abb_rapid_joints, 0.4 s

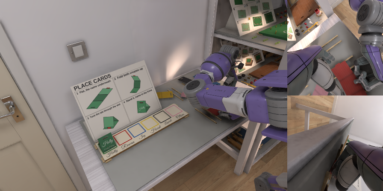R joints 31 46 -56 128 -10 -24 -40, 394 -20 820, 92 15 -36, -19 98 -7, 0, tips 22 44 81, 17 47 124, 6 44 74, -10 40 66. L joints 96 8 -71 95 70 -97 -9, 420 -69 915, 1 45 -89, 0 89 45, 96, tips 15 12 123, 21 -106 124, 4 -106 126, -12 -107 122. Torso joints 412. Base. Camera -77 703 1531, 71 -40 -58, -54 -84 -9
T_ROB_R: MoveAbsJ [31.4,46.2,-55.8,128.1,-9.8,-23.7,-40.4], vmax, fine, tool0;
T_ROB_R: g_MoveTo 0.0;
T_ROB_R: Set_thumb [21.6,44.0,80.5];
T_ROB_R: Set_index [17.4,47.0,124.2];
T_ROB_R: Set_middle [5.9,43.8,74.4];
T_ROB_R: Set_ring [-9.7,39.8,66.4];
T_ROB_L: MoveAbsJ [95.6,7.7,-71.3,95.2,70.1,-96.5,-9.3], vmax, fine, tool0;
T_ROB_L: g_MoveTo 96.0;
T_ROB_L: Set_thumb [15.1,12.4,122.7];
T_ROB_L: Set_index [21.3,-105.8,124.2];
T_ROB_L: Set_middle [3.8,-105.9,125.6];
T_ROB_L: Set_ring [-12.5,-106.7,122.0];
Set_torso [411.8];
Set_base [0.0,0.0,0.0];

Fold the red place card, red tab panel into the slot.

T_ROB_R: MoveAbsJ [31.5,46.0,-56.0,127.8,-9.7,-23.7,-40.4], vmax, fine, tool0;
T_ROB_R: Set_thumb [21.5,44.1,80.6];
T_ROB_R: Set_index [16.4,50.2,125.1];
T_ROB_R: Set_middle [5.9,43.7,75.0];
T_ROB_L: MoveAbsJ [93.9,6.3,-73.7,92.7,67.8,-95.2,-10.1], vmax, fine, tool0;
T_ROB_L: Set_thumb [15.1,7.2,124.3];
T_ROB_L: Set_index [21.3,-103.8,125.2];
T_ROB_L: Set_middle [3.7,-103.9,125.6];
T_ROB_L: Set_ring [-12.5,-104.7,122.0];
Set_base [-0.2,-0.1,0.0];
